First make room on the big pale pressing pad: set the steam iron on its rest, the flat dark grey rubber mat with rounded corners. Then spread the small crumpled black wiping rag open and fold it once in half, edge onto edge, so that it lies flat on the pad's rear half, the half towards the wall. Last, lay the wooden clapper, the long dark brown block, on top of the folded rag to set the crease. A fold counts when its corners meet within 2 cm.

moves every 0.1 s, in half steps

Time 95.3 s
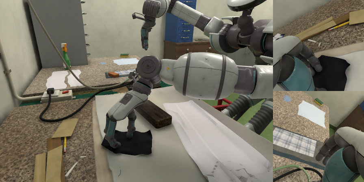C522 R514542550500600500492500600052t522521653i530594654m506594654e561473626 L486596379501600497575501567043t521473653i530410655m505410654e618542368

L498504497t500511500i500491500m500492500
L497504495t500516500i500490500m500490500
L495502496t501519500i500489500m500489500
L495502496t501521499i500489500m500489500
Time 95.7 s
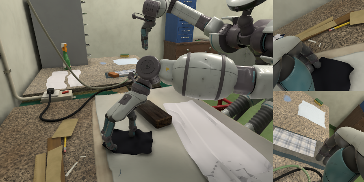C522 R514542550500600500492500600052t522521653i530594654m506594654e561473626 L485596378501600497575501567073t522490653i530397655m505398654e617542368

L495502496t501520498i500489500m500489500
L495502496t500518498i500489500m500489500
L495500496t500513499i500489500m500489500
L495500496t499503501i500490500m501487500
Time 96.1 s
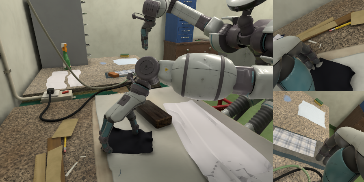C522 R514542550500600500492500600052t522521653i530594654m506594654e561473626 L484596377501600497574502567108t522511651i530383655m505384654e617542368

L495502496t499497502m501490500
L495502496t500495502i500497500m500496500
L495502496t500496501
L495502496498500501500t500495501m500501500
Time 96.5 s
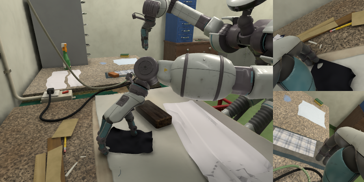C522 R514542550500600500492500600052t522521653i530594654m506594654e561473626 L483596376501600497574501567111t521509653i530378655m506377654e616543369

L495502496t500495501i500502500
L495504496t500492502i500505501m500502500
L495504496t500492502
L496502493
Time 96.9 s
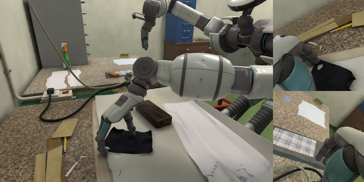C522 R514542551500600500492500600052t522521653i530594654m506594654e561473626 L482596376501600497575501567104t521505654i530383656m506379654e615543369

L495504491t501495501i499500500
L496504493
L495504496t500498500i500499500
L494502494
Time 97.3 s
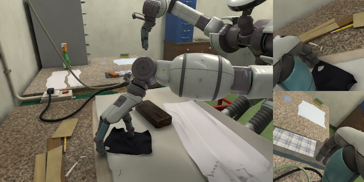C522 R514542550500600500492500600052t522521653i530594654m506594654e561473626 L481596375501600497575501567103t521504654i529382656m506379654e615542370

L494502494
L496502493t501499500i500499499
L497502495
L497502495
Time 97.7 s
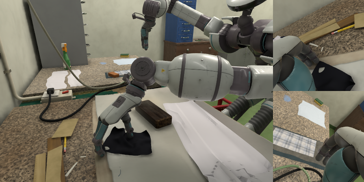C522 R514542550500600500492500600052t522521653i530594654m506594654e561473626 L480596374501600497575502567104t521505654i530381655m506379654e614543370

L495502496t500499500
Lt500501500i500497500m500499500
Lt500501500
Lt500501500
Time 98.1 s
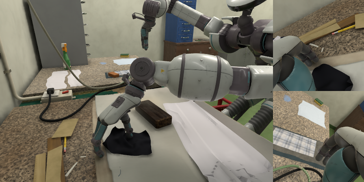C522 R514542550500600500492500600052t522521653i530594654m506594654e561473626 L480596373500600497574502567107t521506653i530378655m506378654e614543370

hold
hold
hold
hold
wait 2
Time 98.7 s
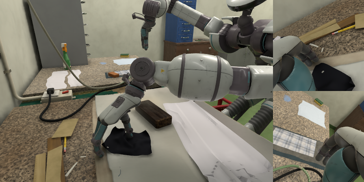C522 R514542550500600500492500600052t522521653i530594654m506594654e561473626 L480596373500600497574502567107t521506653i530378655m506378654e614543370

L500482500
L502460499
L512436497498504501500
L529428494500508500500
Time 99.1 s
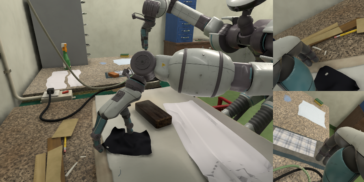C522 R514542550500600500492500600052t522521653i530594654m506594654e561473626 L481589373500600496575502566108t521506653i530378655m506378654e615540369

L556436485503516501500e560472459
L576454479504522500500e582478450
L584464477504524500500e592486451
L578468483504524500500e587490459
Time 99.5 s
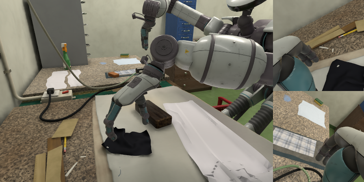C522 R514542550500600500493500600052t522521653i530594654m506594654e561473626 L495578370499600498584502555108t521506653i530378655m506378654e630536360

L562476486504520500500
L543484490503514498500
L520492495
L506498499502502499500
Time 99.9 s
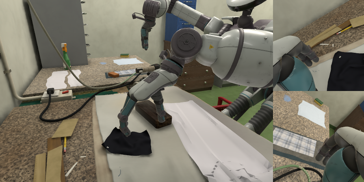C522 R514542550500600500492500600052t522521653i530594654m506594654e561473626 L504574367499600499589501546108t521506653i530378655m506378654e641535355

L500500500
hold
L502500499
hold
L500498500
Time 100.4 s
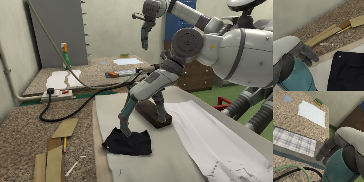C522 R514542550500600500492500600052t522521653i530594654m506594654e561473626 L505574367499600500589501546108t521506653i530378655m506378654e641535355

L500498500
L500498500
hold
hold
L494506509500508500500t500497500i500503500m500503500
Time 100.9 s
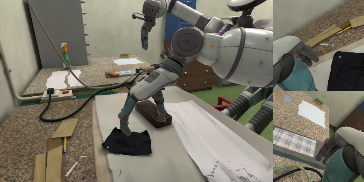C522 R514542550500600500492500600052t522521653i530594654m506594654e561473626 L505573367499600500589501546108t521506653i530378655m506378654e641535355

L484514517500516500500t500494500i500507500m500507500
L474522527500524500500t500491500i500509500m500510500
L467526534498530501500t500490500i500510500m500511500
L463530539498534501500t500489500i500510500m500511500
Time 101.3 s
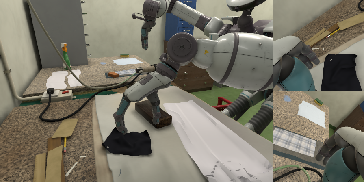C522 R514542550500600500492500600052t522521653i530594654m506594654e561473626 L501577372499600500594501533092t521498654i530386655m506386654e637537357

L463532539498534501500t500490500i500510500m500505500e471508513
L464530538498534501500t500497500i500504500m500505500
L466528537498532501500t500498500i500503500m500504500
L472530531500526500500t500498500
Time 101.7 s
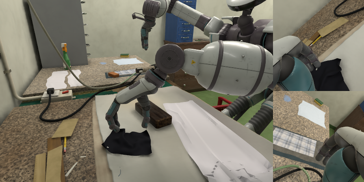C522 R514542550500600500492500600052t522521653i530594654m506594654e561473626 L493583380499600498600501509073t522489654i530396655m506395654e631539360

L478532522500520500500
L487534513500512500500i500502500m500501500
L494536506t500494500i500506500m500503500
L499536503501502502500t500499500i500501500m500501500
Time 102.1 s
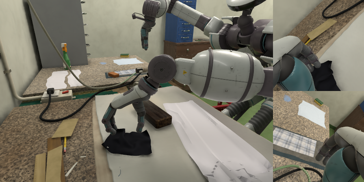C522 R514542550500600500492500600052t522521653i530594654m506594654e561473626 L489590384499600498600501496069t522487654i530398655m506398655e628543362

L500534500i500499500m500499500
L499520498
Lm500499500
hold
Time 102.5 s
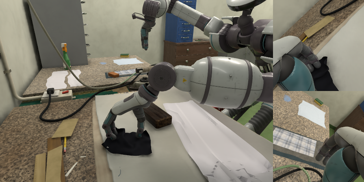C522 R514542550500600500492500600052t522521653i530594654m506594654e561473626 L489596384499600498600501495067t521486654i530399655m506398655e628545362

hold
hold
L500502500
hold
L500502500
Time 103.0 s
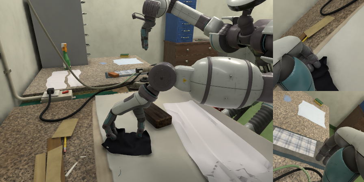C522 R514542550500600500492500600052t522521653i530594654m506594654e561473626 L489596384499600498600501495067t521486654i530399655m506398655e628545362

L500502500
hold
hold
hold
L500502500
hold
hold
hold
Lt500500499
hold
L500502500
hold
hold
L500502500
Lt500500501
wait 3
L502504499t500504500i500496500m500497500
